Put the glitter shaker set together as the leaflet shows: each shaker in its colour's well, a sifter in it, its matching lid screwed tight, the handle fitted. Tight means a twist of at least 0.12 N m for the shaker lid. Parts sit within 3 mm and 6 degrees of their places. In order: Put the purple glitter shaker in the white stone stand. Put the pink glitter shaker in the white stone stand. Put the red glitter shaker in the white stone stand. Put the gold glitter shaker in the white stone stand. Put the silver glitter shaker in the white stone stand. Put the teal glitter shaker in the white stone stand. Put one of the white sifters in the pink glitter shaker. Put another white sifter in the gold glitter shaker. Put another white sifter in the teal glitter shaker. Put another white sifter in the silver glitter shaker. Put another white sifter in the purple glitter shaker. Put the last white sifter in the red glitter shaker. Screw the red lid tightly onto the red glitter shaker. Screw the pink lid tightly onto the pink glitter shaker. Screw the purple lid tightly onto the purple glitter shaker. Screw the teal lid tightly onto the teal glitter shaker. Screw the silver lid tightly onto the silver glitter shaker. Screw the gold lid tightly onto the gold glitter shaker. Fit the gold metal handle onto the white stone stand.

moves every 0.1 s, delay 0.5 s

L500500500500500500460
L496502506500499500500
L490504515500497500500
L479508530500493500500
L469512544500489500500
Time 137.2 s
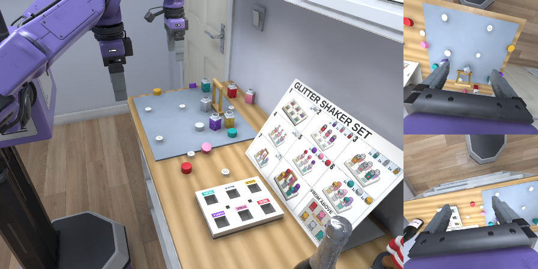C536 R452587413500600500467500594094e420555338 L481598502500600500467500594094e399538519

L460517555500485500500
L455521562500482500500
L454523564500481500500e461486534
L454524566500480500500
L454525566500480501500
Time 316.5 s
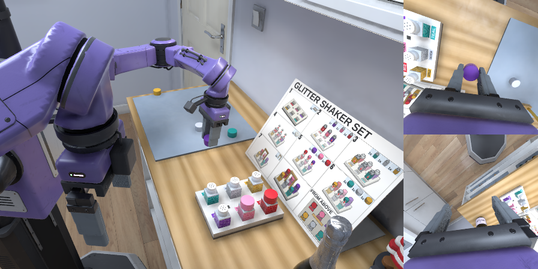C536 R470587318500600500510500600094e411555263 L511638419490599496448498585033e476593492

L512504429496473498500e511462443
L510506446496479498500e505467455
L507508463497485498500e501476469
L505507480e499485484
hold
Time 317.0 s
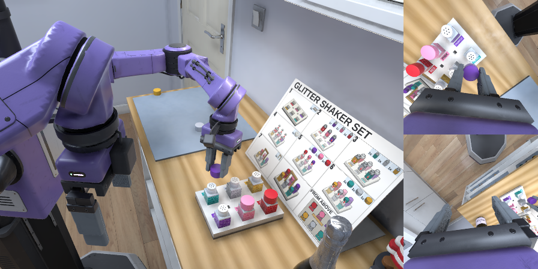C536 R470587318500600500510500600094e411555263 L516638385493599487414501551033e487587467

hold
hold
hold
L499501500500498500500e499495500
L498502501500497500500e498490501
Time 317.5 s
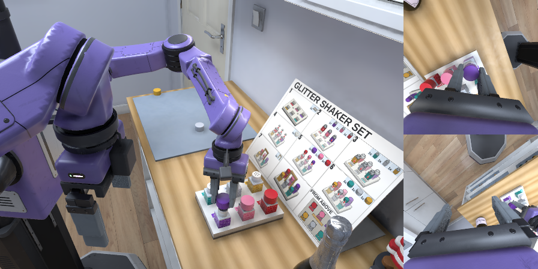C536 R470587318500600500510500600094e411555263 L518641367498599483404503529033e489578454

L498503501500496500500e498487498
L498503501500495500500e497485499
L499503501500495500500e497485497
L500504501500495500500e497486496
L500505501500495500500e497487496
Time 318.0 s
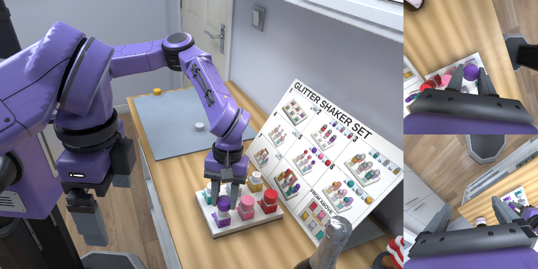C536 R470587318500600500510500600094e411555263 L518641366499598482404504527033e488576454

L500508501500496500500e497488496
L500509501e497489495
L500509501e498492495
L499508500500499500500e498494496
L499506500500502500500e498494496
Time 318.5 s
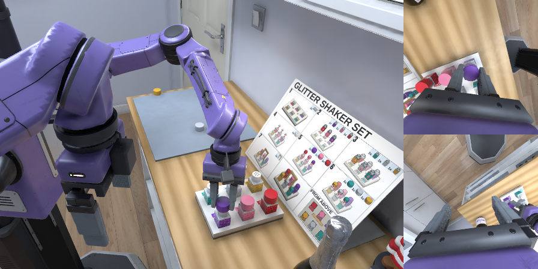C536 R470587318500600500510500600094e411555263 L518643367500598483402504520033e487571453

L499504500500516500500e499496495
L500503501500533500500
L500503501500552500500
L501503501500565500500e507527494
L501503501500573500500
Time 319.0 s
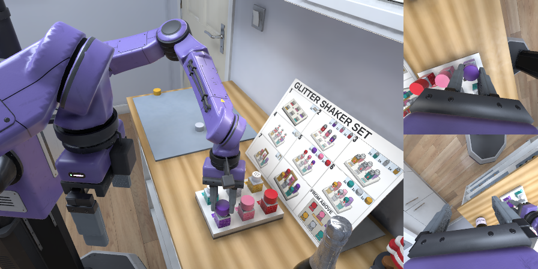C536 R470587318500600500510500600094e411555263 L518646367500598482402504518033e486568451

L501503501500577500500e505531485
L501503501500578499500
L501503501499578499500e502525480
L501503501499577499500
L502502500499577500500e499521480
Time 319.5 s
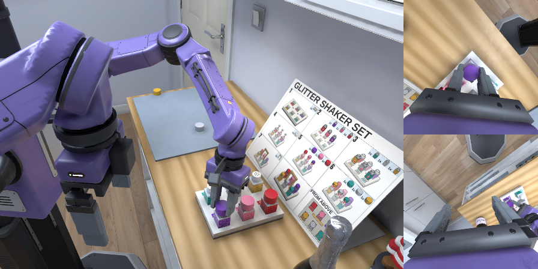C536 R470587318500600500510500600094e411555263 L517646367489598486433503574033e488573449

L502502500499577500500
L502503499500578500500e498519483
L502502499499578500500
L501502499499578500500e500517493
Re500500500 L501502499499578501500e500518499
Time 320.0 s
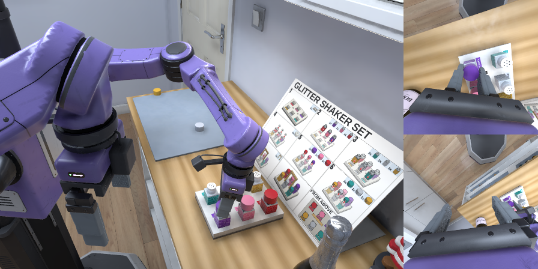C536 R470587318500600500510500600094e411555263 L517646367482598502531503595033e489582440

L501502499500577500500
L500502498500577500500e501521507
L500502498500577500500e501526511
L500502499500578501500
L500502499500578501500e500529518
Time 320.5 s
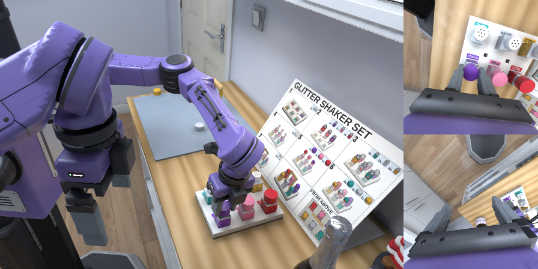C536 R470587318500600500510500600094e411555263 L517646367493598516598504519033e488588436

L499502499500578501500e498532521
L499502499500577500500
L499502499500577500500e495534521
L499502499500577500500e493534520
L500503499500578501500
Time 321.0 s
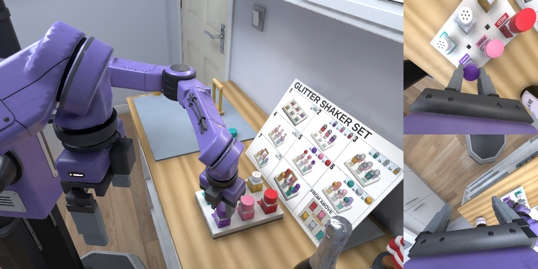C536 R470587318500600500510500600094e411555263 L517646368511598514565504424033e488596440

L499503500500578501500e491531516
L499503501499578501500
L499503501499577500500e491526509
L499503501500577500500e491522504
L499503501500575500500
